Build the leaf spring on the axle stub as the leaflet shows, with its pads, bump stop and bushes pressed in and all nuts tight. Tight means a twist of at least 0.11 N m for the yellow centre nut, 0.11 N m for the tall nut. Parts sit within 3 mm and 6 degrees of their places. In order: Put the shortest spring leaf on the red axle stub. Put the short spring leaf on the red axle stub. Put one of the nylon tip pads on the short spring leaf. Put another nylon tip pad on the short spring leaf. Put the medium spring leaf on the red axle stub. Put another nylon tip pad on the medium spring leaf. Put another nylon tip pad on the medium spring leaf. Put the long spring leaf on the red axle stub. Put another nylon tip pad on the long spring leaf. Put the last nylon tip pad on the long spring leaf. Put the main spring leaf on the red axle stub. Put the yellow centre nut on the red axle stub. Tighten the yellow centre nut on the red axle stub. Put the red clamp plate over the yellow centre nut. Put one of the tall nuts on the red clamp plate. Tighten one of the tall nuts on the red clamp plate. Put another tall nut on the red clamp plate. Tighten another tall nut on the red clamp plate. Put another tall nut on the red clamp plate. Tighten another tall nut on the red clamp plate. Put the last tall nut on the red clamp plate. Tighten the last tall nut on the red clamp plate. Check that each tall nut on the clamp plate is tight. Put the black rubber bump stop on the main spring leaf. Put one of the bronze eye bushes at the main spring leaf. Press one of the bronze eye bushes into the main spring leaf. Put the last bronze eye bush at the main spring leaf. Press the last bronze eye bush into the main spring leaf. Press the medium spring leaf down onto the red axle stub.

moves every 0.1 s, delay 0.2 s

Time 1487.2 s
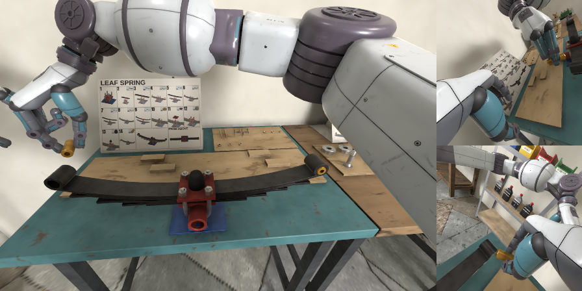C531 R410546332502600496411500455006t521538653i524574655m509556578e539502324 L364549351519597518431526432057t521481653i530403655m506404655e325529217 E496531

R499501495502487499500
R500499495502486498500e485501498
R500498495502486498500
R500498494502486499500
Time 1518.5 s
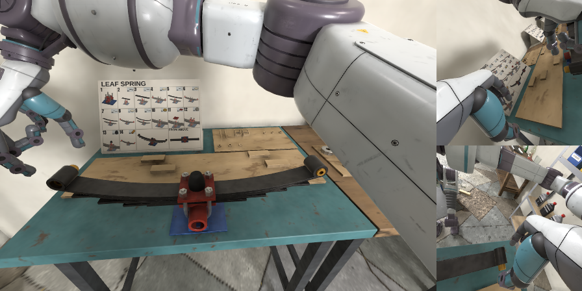C531 R411546321510599513445516418045t521513653i521603654m509554593e525498320 L364549351519597518431526432057t521481653i530403655m506404655e325529218 E496531

R500500502498510501500
R500499503498510501500
R500500503498510501500
R500500502498510501500
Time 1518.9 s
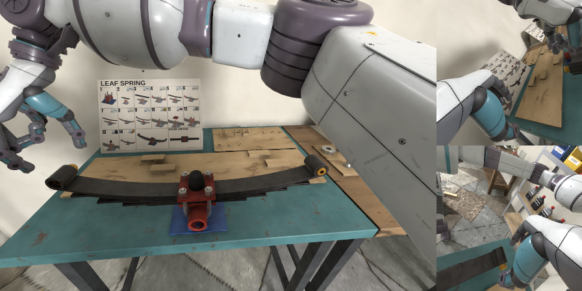C531 R411545322510599508432513428045t521513653i521603654m509554593e528499321 L364549351519596518431526432057t521481653i530403655m506404655e325530218 E496531

R501500502498510501500e510496500
R501500502498510502500
R501501503498510502500
R500501504498510502500
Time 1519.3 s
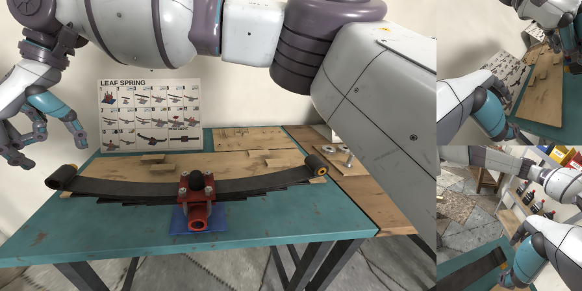C531 R411545323510599504422511438045t521513653i521603654m509554593e532498321 L364549351519597518431526432057t521481653i530403655m506404655e325529217 E496531

R500502504498510502500e512497501
R500502503498510503500
R500501503498510503500
R500501503498510502500
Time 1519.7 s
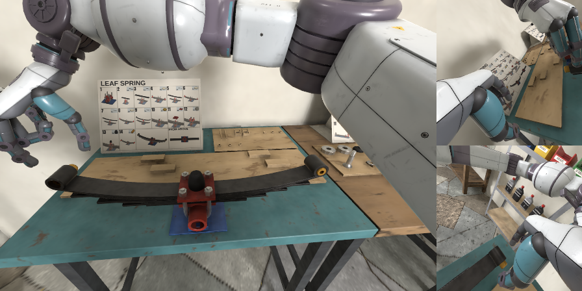C531 R411547324508600500414507450045t521513653i521603654m509554593e536498322 L364550351519596519431526432057t521481653i530403655m506404655e325530217 E496531

R500500504499511502500
R500501503499510502500e512493498
R500501503498510503500
R500500504498510503500
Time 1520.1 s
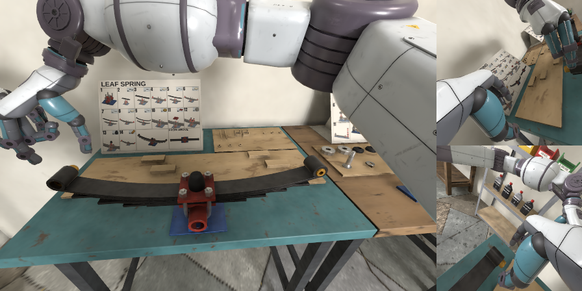C531 R411547325505600496407503464045t521513653i521603654m509554593e541497322 L364550351519596518431526432057t521481653i530403655m506404655e325530217 E496531

R501501504498510502500
R501501504499510502500e510491496
R501501504499510503500
R501500503499510503500
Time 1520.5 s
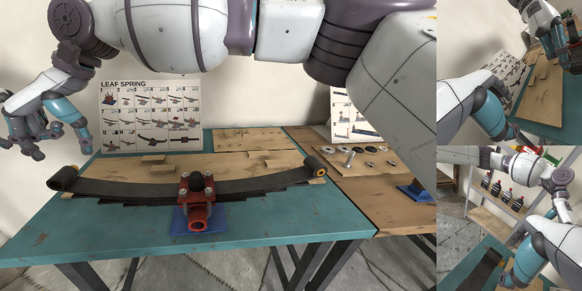C531 R410548327501600493402499478045t521513653i521603654m509554593e545495322 L364550351519596518431526432057t521481653i530403655m506404655e325530217 E496531

hold
R500500500499502500500
hold
R499501501500500500500
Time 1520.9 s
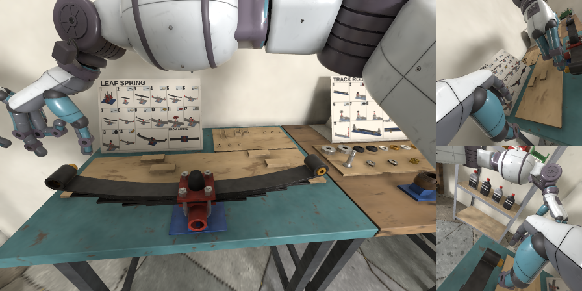C531 R411547328497600492401496489045t521513653i521603654m509554593e549491320 L364549351519596518431526432057t521481653i530403655m506404655e325530217 E496531

Rt500502500i500498500
R500501500t500506500i500494500
R501503500t500509500i500491500
R501506500500501500500t500511500i500490500
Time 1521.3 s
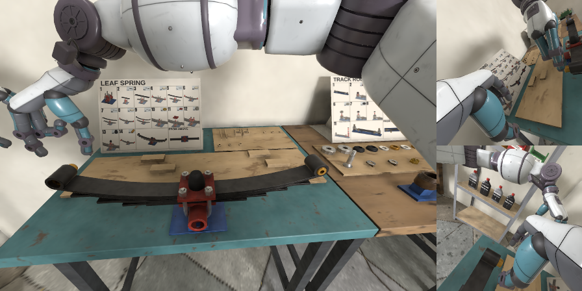C531 R410547328497600491401496489044t521513653i521602654m509554593e549491320 L364549351519597518431526432057t521481653i530403655m506404655e325530217 E496531

R501508500500502500500t500511500i501489500
R500509499t500510500i501489500
R500508499500501501500t500509500i500495500e501499500
R500508499500501501500t500502500i500496500
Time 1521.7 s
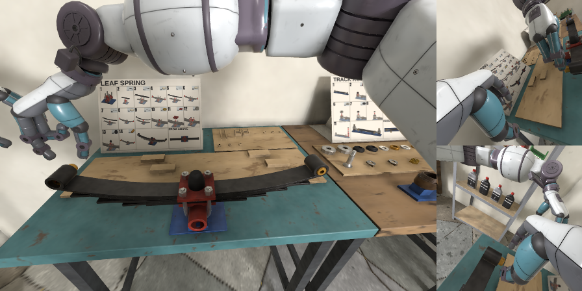C531 R411550328497600491401496491025t521526653i522590655m509554593e549492320 L364549351519597518431526432057t521481653i530403655m506404655e325530217 E496531

R500507500500502500500t500503500i500497500
R499508500t500502499i500496499
R499508500499501500500t501510498i501490498m500500497
R499508499499501501500t501500500i500501500m499500500
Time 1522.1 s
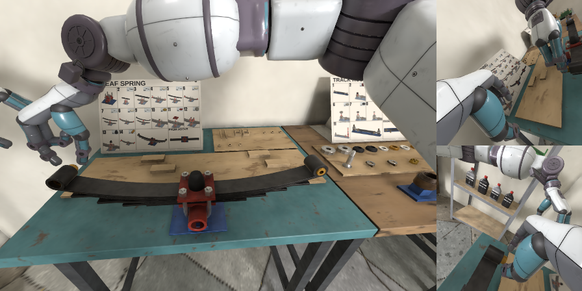C531 R410553328496600492400496493017t521531653i523584655m509554593e550492321 L364549351519597518431526432057t521481653i530403655m506404655e325530218 E496531

R500508499500502501500t500504499i500496499m500500499
R501507499t499496501i499504501m500500502
R501505500
Rt500497501
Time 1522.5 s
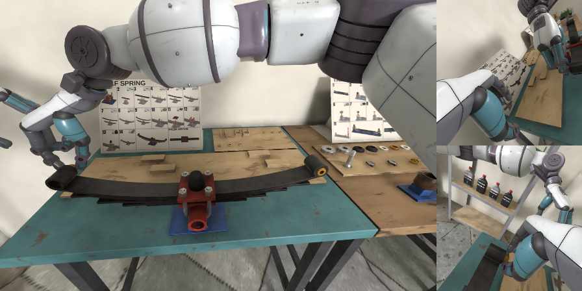C531 R410557327495599491400495495010t522536652i523580654m508554592e550493321 L364549351519597518431526432057t521481653i530403655m506404655e325530217 E496531

hold
hold
hold
hold
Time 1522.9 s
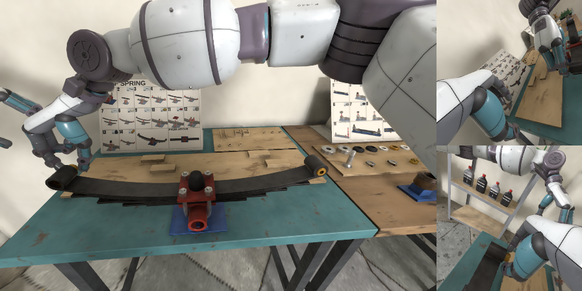C531 R410558327495599491400495495015t521533653i523582655m509554593e550494321 L364549351519597518431526432057t521481653i530403655m506404655e325530217 E496531

hold
R500500499
R500500498
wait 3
Rt500504500i500498500
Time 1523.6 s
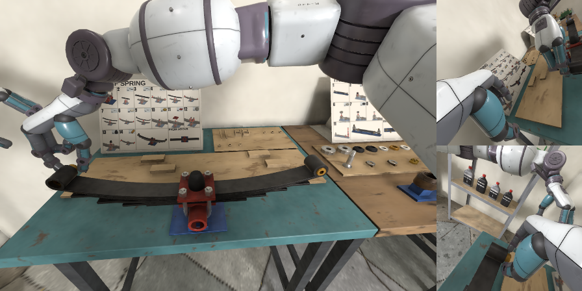C531 R410558327495599491400495495015t521533653i523582655m509554593e550494321 L364549351519597518431526432057t521481653i530403655m506404655e325530217 E496531

Rt500506500i500496500
hold
Rt500505500i500495500
Rt500505500i500495500
Rt500506500
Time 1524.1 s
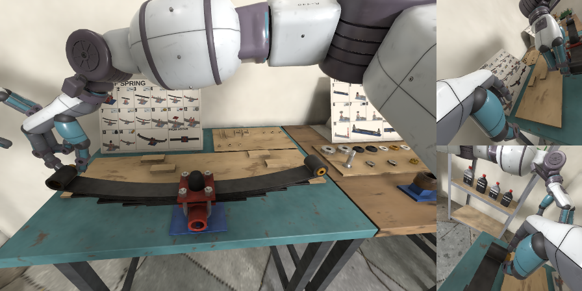C531 R410558327495599491400495495010t521537653i524581655m509554593e550494321 L364549351519597518431526432057t521481653i530403655m506404655e325530217 E496531

Rt501507499i500493499
Rt501508499i500492499
Rt500508499i499497499
Rt500508499
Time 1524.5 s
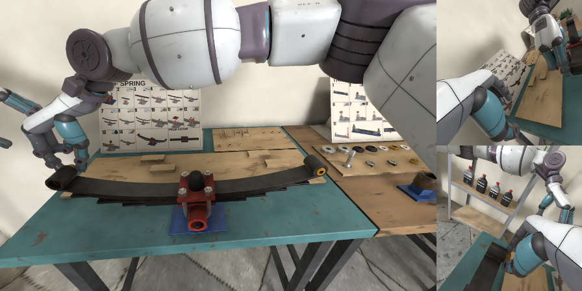C531 R411557327495599491400495495007t521538654i524580656m509553592e550494321 L364549351519597518431526432057t521481653i530403655m506404655e325530217 E496531

Rt500509499
Rt500510499
Rt500511498
R498502500t501512498
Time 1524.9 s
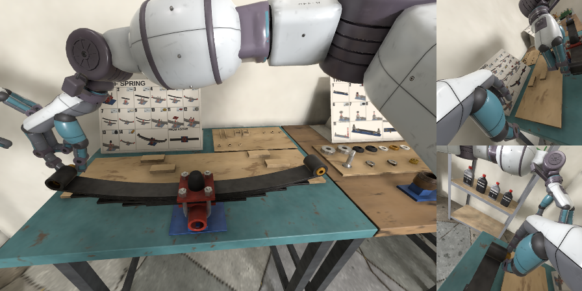C531 R411557327495600491400495495007t521539655i524579655m509554593e550493321 L364549351519597518431526432057t521481653i530403655m506404655e325530218 E496531

R497503501t501510497i500496499
Rt501511497i500494499m500500497
R497502502m500499496
hold
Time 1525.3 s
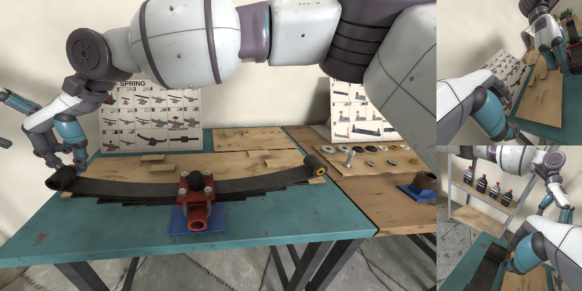C531 R411557327496600491400495495007t521539655i524579655m509554593e550494321 L364549351519597518431526432057t521481653i530403655m506404655e325530218 E496531

R498502503t501510498i500496499m499500502
Rt501506498i500498499
Rt500508498i500497499m500501500
Rm500500496
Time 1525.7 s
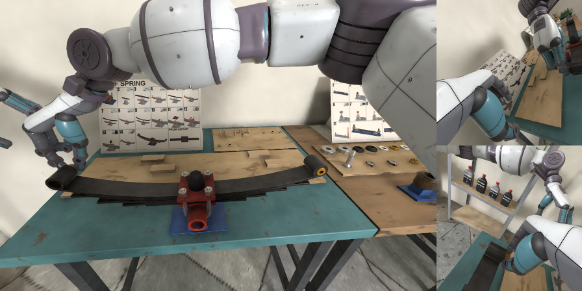C531 R410557328495599491400495495003t521542654i524576655m509554591e550494321 L364549351519597518431526432057t521481653i530403655m506404655e325530218 E496531

hold
Rm500500496
Rt500504499i500498500m500500499
Rt500499500i501500500m500500502
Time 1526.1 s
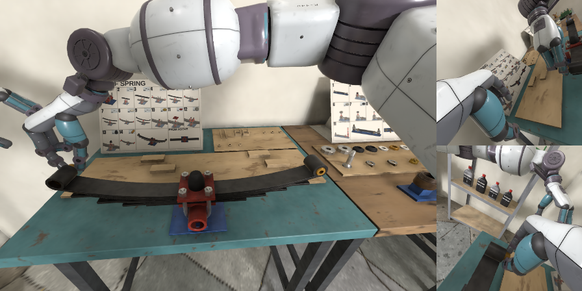C531 R410557328495599491400495495003t521542654i524576655m509554588e550494321 L364549351519597518431526432057t521481653i530403655m506404655e325530218 E496531

R499502501i500501500
hold
R500502500t500500499i499502500
Rt500499500
Rt500496500i499505500
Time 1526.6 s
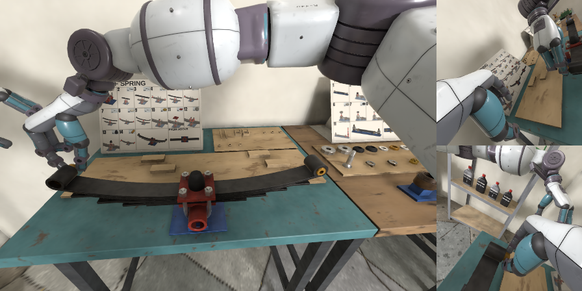C531 R410557328495599491400495495006t522539655i524577655m509554590e550494321 L364549351519597518431526432057t521481653i530403655m506404655e325530217 E496531

Rt500492499i499506500m500500502
hold
Rt500498499i500502500m500500502
Ri500499500
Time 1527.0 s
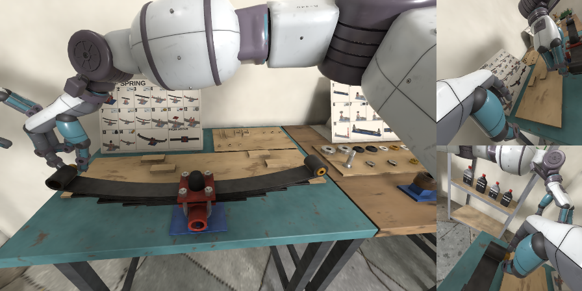C531 R410558328495599491400495495012t522536654i523582655m509554590e550494321 L364549351519597518431526432057t521481653i530403655m506404655e325530217 E496531

Rt500502500i500498500m500500501
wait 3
R500499499
R500500498
R499500498
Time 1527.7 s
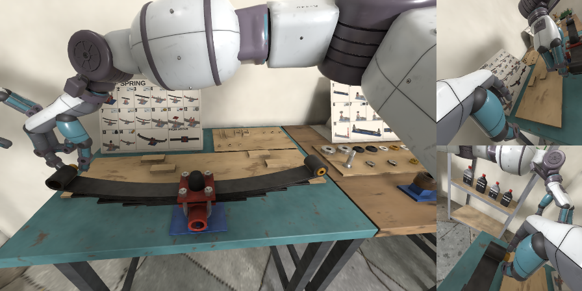C531 R410558328495599491400495495014t522534653i523582655m509554592e550494321 L364549351519597518431526432057t521481653i530403655m506404655e325530217 E496531

R499501499e499496498
hold
hold
hold
